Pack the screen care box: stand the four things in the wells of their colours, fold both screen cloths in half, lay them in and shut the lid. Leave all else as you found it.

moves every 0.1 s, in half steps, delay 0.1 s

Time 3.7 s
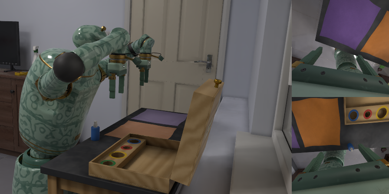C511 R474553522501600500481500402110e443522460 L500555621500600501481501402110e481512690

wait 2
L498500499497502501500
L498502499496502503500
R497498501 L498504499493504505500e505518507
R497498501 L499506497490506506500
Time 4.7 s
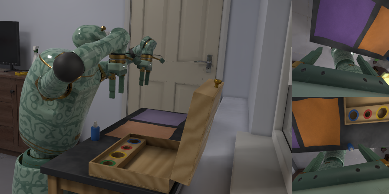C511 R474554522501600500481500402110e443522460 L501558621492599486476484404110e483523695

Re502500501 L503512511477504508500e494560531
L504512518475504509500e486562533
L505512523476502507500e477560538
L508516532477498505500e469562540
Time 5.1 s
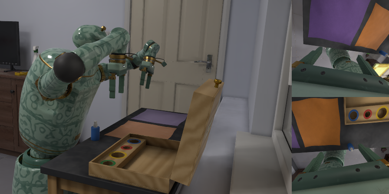C511 R474554522501600500481500402110e443523460 L502561624485594469474466409110e480536702

L510516540477496504500e463560539
L510516549480494503500e452554542
L508516557484492500500e448544537
L507516563488490498500e438532539
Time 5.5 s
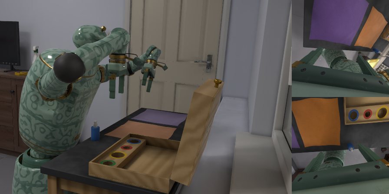C511 R474554522501600500481500402110e443522460 L504565636486587453479451415110e470547710

L504516568491490495500e433516534
L502512572497490494500e431504530
L498508574502490492500e431490526
L496506573508490493500
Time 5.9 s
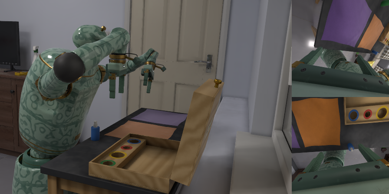C511 R474554522501600500481500402110e443523460 L504567649492586450483450415110e456548717

L495500568514494492500e443470517
L493494562516498491500
L492488557519500490500
Re501502498 L496488548523504492500e462430498
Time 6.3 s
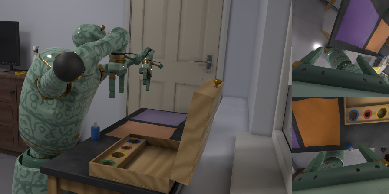C511 R474553522501600500481500402110e443522460 L503567662500591459482460410110e446543720

L498482538524508493500e466406491
L500476530531514494500e479396484
L502470517533520493500e495402477
L504476505526520494500e506426476
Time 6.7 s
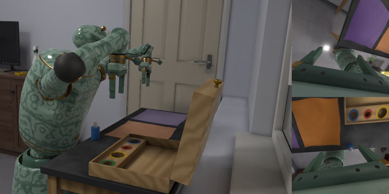C511 R474554522501600500481500402110e443522461 L503562669501598478472480406110e441526717

L504484500521520495500e510446478
L507484495520520497500
L507488488519518499500
L508490486514518499500
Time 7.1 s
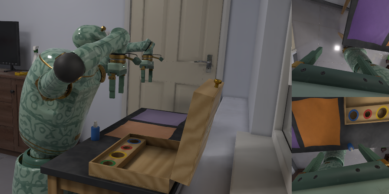C511 R474554522501600500481500402110e443522460 L505560668501600491461492408110e444515712

L505492487512518500500
L505494487509514500500
L505496487508512502500e518486487
L503498490506508501500
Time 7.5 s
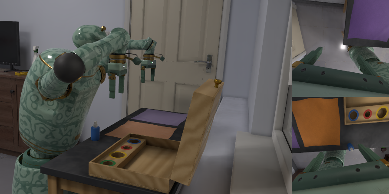C511 R474554522501600500481500402110e443522460 L506558665500600499451499413110e448509708

L501500494503504499500
L499498497
hold
hold
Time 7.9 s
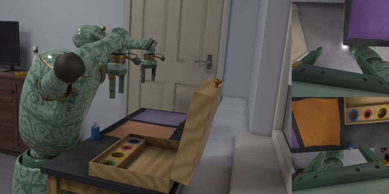C511 R474554522501600500481500402110e443523460 L506558664500600500449500414110e449509708

hold
R541512518498500492491
R581524535497500485482
R601532544496500482500
R602530542495500479491
